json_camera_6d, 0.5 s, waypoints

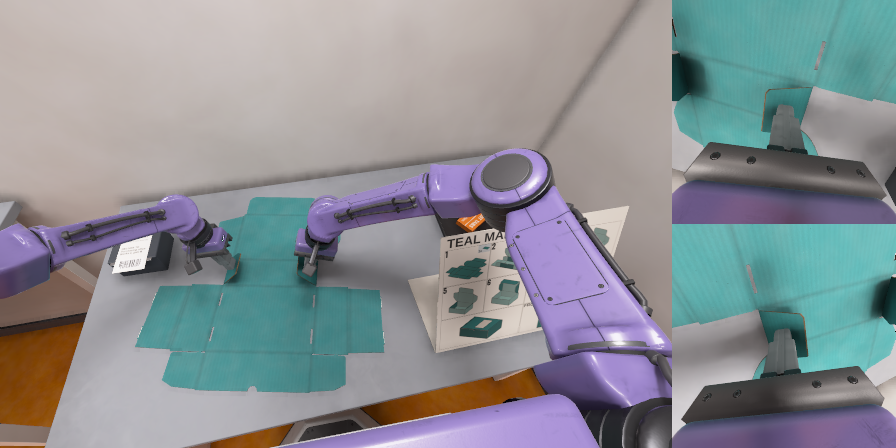R -72 106 775, -26 58 77, -97 -17 -19, 0. L -279 102 777, 26 59 77, -97 14 22, 0. Base. Head -9 53. Camera 740, 0 -60 -80
{"right": {"position": [-0.072, 0.106, 0.775], "rotation": [-0.024, 0.795, -0.606, -0.966, -0.175, -0.191], "gripper": 0.000}, "left": {"position": [-0.279, 0.102, 0.777], "rotation": [-0.018, 0.797, -0.603, -0.965, 0.143, 0.219], "gripper": 0.000}, "base": [0.000, 0.000, 0.000], "head": [-0.157, 0.924]}

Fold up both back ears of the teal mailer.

{"right": {"position": [-0.100, 0.127, 0.804], "rotation": [-0.023, 0.799, -0.601, -0.978, -0.142, -0.152], "gripper": 0.000}, "left": {"position": [-0.251, 0.125, 0.806], "rotation": [-0.024, 0.800, -0.600, -0.978, 0.106, 0.180], "gripper": 0.000}, "base": [0.000, 0.000, 0.000], "head": [-0.157, 0.924]}
